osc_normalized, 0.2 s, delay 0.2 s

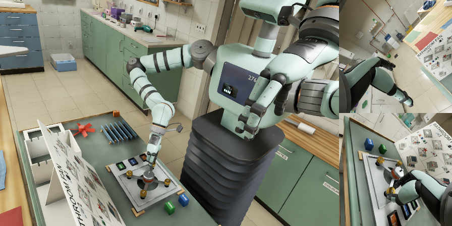R 364 -109 904, 0 0 -100, 87 50 0, 6, tips 15 27 104, 14 54 105, 6 38 53. L 511 268 1368, 0 0 -100, -100 0 0, 81, tips 13 10 103, 18 -89 104, 3 -90 105. Base. Camera 797 367 1512, -62 -60 -51, -75 65 14

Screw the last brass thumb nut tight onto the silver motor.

[-0.007, 0.011, 0.000, -0.005, -0.002, -0.494, 1.00, -0.004, -0.007, 0.007, -0.006, 0.011, 0.006, 0.000, 0.000, 0.000, 0.000, 0.002, 0.000, 0.000, 0.000, 0.000, -1.00, 0.000, 0.000, 0.000, 0.000, 0.000, 0.000, 0.000, 0.000, 0.000, 0.000, 0.000, 0.000]
